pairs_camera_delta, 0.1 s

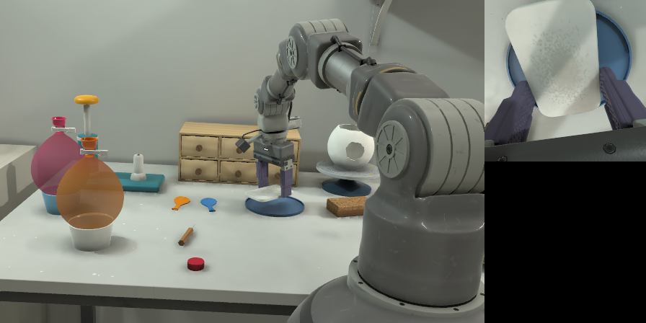R 81 64 1337, 5 93 36, -67 -24 70, 69. Camera 472, 5 -96 -27

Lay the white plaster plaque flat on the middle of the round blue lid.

position x=+2 y=+0 z=+9 rotation rx=+0.3 ry=+2.5 rz=+0.5 grip=-9
